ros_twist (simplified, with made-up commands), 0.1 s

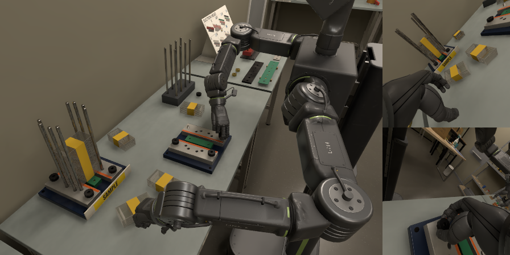R 321 118 54, 1 -1 -100, -58 82 -1, 20, tips 14 23 104, 20 56 105, 5 56 105, -8 35 47, -18 35 43. L 337 586 102, 0 0 -100, -98 20 0, 43, tips 13 -11 104, 20 -67 105, 5 -67 105, -8 -34 55, -18 -32 50. Base. Camera 103 882 691, 33 -72 -61, -91 -42 1

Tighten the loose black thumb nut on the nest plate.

right_twist: {linear: {x: -0.003, y: -0.003, z: -0.007}, angular: {x: 0.00, y: -0.01, z: -1.30}}
right_gripper: {position: 0.005}
right_thumb: {thumb_x: 0.000, thumb_y: 0.000, thumb_z: 0.000}
right_index: {index_x: 0.000, index_y: 0.000, index_z: 0.000}
right_middle: {middle_x: 0.000, middle_y: 0.000, middle_z: 0.000}
right_ring: {ring_x: 0.000, ring_y: 0.000, ring_z: 0.000}
right_little: {little_x: 0.000, little_y: 0.000, little_z: 0.000}
left_twist: {linear: {x: 0.000, y: 0.000, z: 0.000}, angular: {x: 0.00, y: 0.00, z: 0.00}}
left_gripper: {position: 0.043}
left_thumb: {thumb_x: 0.000, thumb_y: 0.000, thumb_z: 0.000}
left_index: {index_x: 0.000, index_y: 0.000, index_z: 0.000}
left_middle: {middle_x: 0.000, middle_y: 0.000, middle_z: 0.000}
left_ring: {ring_x: 0.000, ring_y: 0.000, ring_z: 0.000}
left_little: {little_x: 0.000, little_y: 0.000, little_z: 0.000}
cmd_vel: {linear: {x: 0.000, y: 0.000}, angular: {z: 0.00}}
